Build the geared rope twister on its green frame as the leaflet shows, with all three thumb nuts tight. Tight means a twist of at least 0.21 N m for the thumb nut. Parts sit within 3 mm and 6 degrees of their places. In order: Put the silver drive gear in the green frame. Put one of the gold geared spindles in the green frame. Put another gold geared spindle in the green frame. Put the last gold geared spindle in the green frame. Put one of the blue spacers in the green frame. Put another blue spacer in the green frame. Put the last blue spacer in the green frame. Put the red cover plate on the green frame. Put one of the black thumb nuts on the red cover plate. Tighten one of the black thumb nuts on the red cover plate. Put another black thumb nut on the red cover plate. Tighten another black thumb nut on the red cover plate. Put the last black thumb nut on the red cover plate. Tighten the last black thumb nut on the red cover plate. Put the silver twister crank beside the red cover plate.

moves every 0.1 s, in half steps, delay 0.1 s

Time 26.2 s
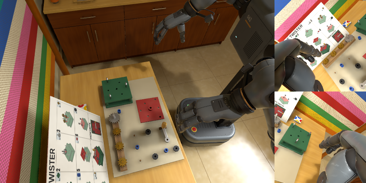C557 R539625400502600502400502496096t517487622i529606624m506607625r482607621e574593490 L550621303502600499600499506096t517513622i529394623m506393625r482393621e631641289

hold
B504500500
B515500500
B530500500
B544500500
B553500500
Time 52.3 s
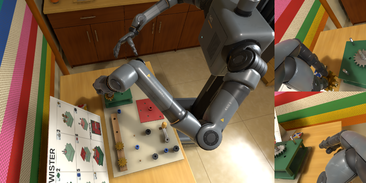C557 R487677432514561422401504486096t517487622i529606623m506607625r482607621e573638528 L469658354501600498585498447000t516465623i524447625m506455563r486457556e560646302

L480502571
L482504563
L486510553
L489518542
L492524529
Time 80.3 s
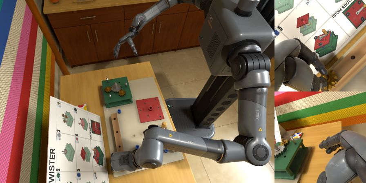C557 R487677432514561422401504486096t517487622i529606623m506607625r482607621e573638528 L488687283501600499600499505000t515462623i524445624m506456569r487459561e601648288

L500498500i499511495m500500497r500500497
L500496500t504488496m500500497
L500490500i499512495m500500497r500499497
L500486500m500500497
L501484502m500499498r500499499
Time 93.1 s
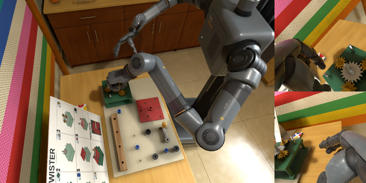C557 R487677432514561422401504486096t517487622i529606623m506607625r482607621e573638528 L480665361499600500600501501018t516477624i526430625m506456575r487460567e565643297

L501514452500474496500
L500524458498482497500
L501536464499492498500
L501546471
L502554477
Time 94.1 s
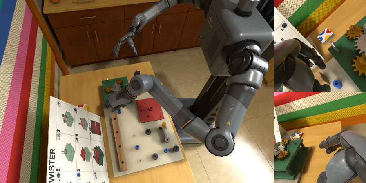C557 R487677432514561422401504486096t517487622i529606623m506607625r482607621e573638528 L480687348502600500599499514018t516477624i526430625m506456575r487460567e574649295

L500526500
L501514502
hold
L500500500
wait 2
L500504500
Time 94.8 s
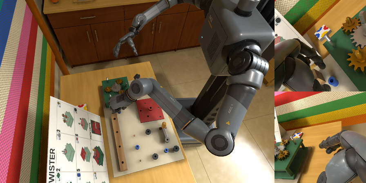C557 R487677432514561422401504486096t517487622i529606623m506607625r482607621e573638528 L480690348501600500599499514018t516477624i526430625m506456575r487460567e575650295

L500510500
L500518500
L500524500
L500526500
L500526500
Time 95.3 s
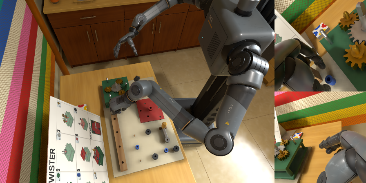C557 R487677432514561422401504486096t517487622i529606623m506607625r482607621e573638528 L480695348502600500599499514018t516477624i526430625m506456575r487460567e576651296

L499522498
L499518498
L500514500
L503508501
L502504499
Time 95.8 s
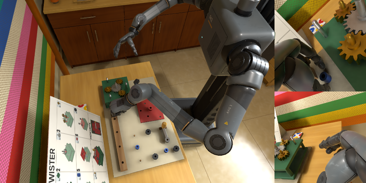C557 R487677432514561422401504486096t517487622i529606623m506607625r482607621e573638528 L480700348502600500599499514018t516477624i526430625m506456575r487460567e576653297

hold
L500500500
hold
Lt501497500i500503500
Lt500494500i499506500
hold
Lt500495500i499506500
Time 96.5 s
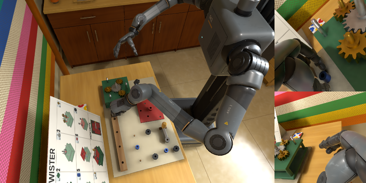C557 R487677432514561422401504486096t517487622i529606623m506607625r482607621e573638528 L480700348501600500599499514011t517473624i525434625m506456575r487460567e577653297

Lt500496500i499506500
Lt500496500i499506500
Lt500496500i499506500
Lt501498500i500504499
Lt501494498i499508497m500500498r500500498
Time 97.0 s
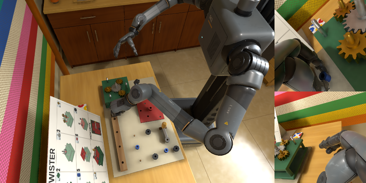C557 R487677432514561422401504486096t517487622i529606623m506607625r482607621e573638528 L480700348501600500599499514005t516470624i525440626m506456575r487460567e577653297

Lt502489496i499511495m500500497r500500497
Lt501488496i499511495
Lt502487497i499512496m500500497r500500497
Lt502491498i499508498m500500497r500500497
Lt503495499i500505499m500500497
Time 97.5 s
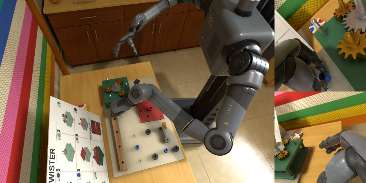C557 R487677432514561422401504486096t517487622i529606623m506607625r482607621e573638528 L480700348501600500599499514003t515468623i525441625m506456570r487459562e577653297

Lm500500497r500500497
Lm500500497r500499498
L500496500
L500492500
L500486500
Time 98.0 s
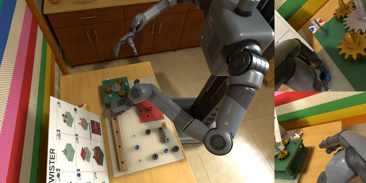C557 R487677432514561422401504486096t517487622i529606623m506607625r482607621e573638528 L480699348501600500599499514004t516469623i525441625m506456567r487459560e576653297

L500482500
L500474500
L500468500
L500460500
L500456500
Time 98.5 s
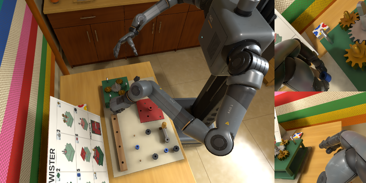C557 R487677432514561422401504486096t517487622i529606623m506607625r482607621e573638528 L480692348501600500599499514004t516469623i525441625m506456567r487459560e575651296

L500450500e488476491
L500446500
L496444505
L490446511
L484452519
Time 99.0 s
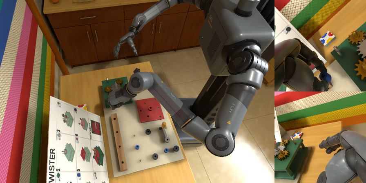C557 R487677432514561422401504486096t517487622i529606623m506607625r482607621e573638528 L479678349501600500599499514004t516469623i525441625m506456567r487459560e571646295

L478460525
L473470529
L471482532
L472494531
L475502527
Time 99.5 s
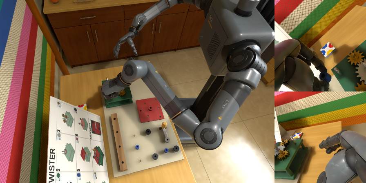C557 R487677432514561422401504486096t517487622i529606623m506607625r482607621e573638528 L472671357502600500599498514004t516469623i525441625m506456567r487459560e561645301

L482508520
L488510515
L494508506
L498506501
hold
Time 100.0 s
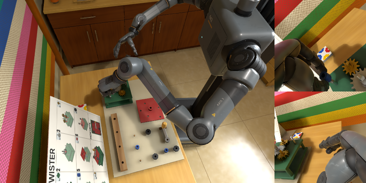C557 R487677432514561422401504486096t517487622i529606623m506607625r482607621e573638528 L469673360502600500599499514004t516469623i525441625m506456567r487459560e558646304

hold
hold
L501502497501500506500
L502502496504500510500
L502504496
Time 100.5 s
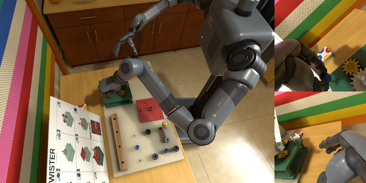C557 R487677432514561422401504486096t517487622i529606623m506607625r482607621e573638528 L469674360498600501599502514004t516469623i525441625m506456567r487459560e560647303

L502504499
L500506500
L498506501
L500506500
L500506500
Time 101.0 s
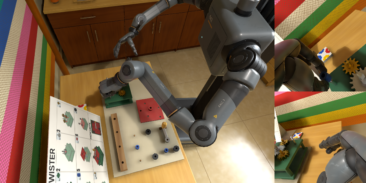C557 R487677432514561422401504486096t517487622i529606623m506607625r482607621e573638528 L469675360497600501599502514004t516469623i525441625m506456567r487459560e561648303

L502508499
L502508499
hold
hold
L500500500
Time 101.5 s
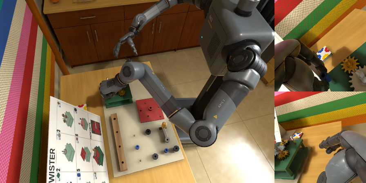C557 R487677432514561422401504486096t517487622i529606623m506607625r482607621e573638528 L470676360497600501599503514004t517469623i525441625m506456567r487459560e561648303

hold
hold
L500504500
L500510500
L500514500
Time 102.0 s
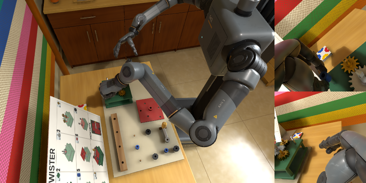C557 R487677432514561422401504486096t517487622i529606623m506607625r482607621e573638528 L469678360497600501599502514004t517469623i525441625m506456567r487459560e562649303

L500516500
L500518500
L501518502
L501518502
L500516500
